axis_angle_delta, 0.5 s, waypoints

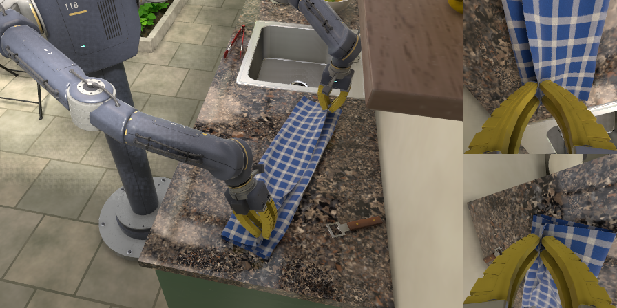R 857 70 39, 43 16 -89, -78 -42 -45, 1. L 607 565 38, 0 -1 -100, -88 -47 1, 0. Camera 1191 -277 837, -55 40 -73, 59 81 0

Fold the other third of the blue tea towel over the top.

right position: 0.9 0.5 -0.9; rotation: 0.42 -0.91 -0.03 4.3
left position: 0.9 0.4 -1.5; rotation: 0.41 -0.87 -0.27 0.2; gripper: 0.0
